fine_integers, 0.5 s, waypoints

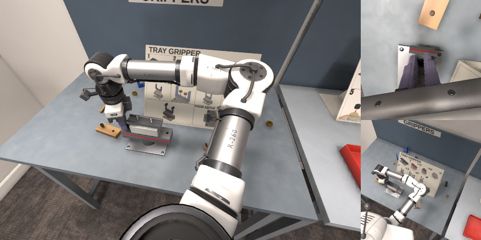R 647 170 83, -1 -1 -100, 99 12 -1, 12. Base. Camera 249 -6 527, 68 -5 -74, -7 -100 0
64706,16973,8266,20855,23495,-122,1209,0,0,0

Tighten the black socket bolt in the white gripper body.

65161,16971,8151,27243,15549,-49,0,-3,-1,1
